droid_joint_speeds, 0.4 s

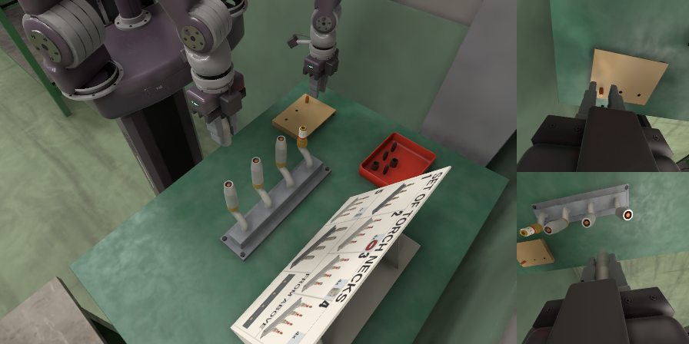R joints -20 1 33 113 0 33 20, 338 -85 1102, 0 0 -100, 0 -100 0, 25. L joints 27 35 31 118 -2 -4 -25, 297 309 933, 0 0 -100, -1 -100 0, 24. Torso joints 842. Base. Camera 714 -365 1581, -43 42 -80, 74 67 -5

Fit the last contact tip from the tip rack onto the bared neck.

[0.00, 0.00, 0.00, 0.00, 0.00, 0.00, 0.00, 0.86, 0.13, 0.05, 0.12, 0.06, -0.09, -0.22, -0.04, 0.74, -0.001, 0.000, 0.000, 0.000]
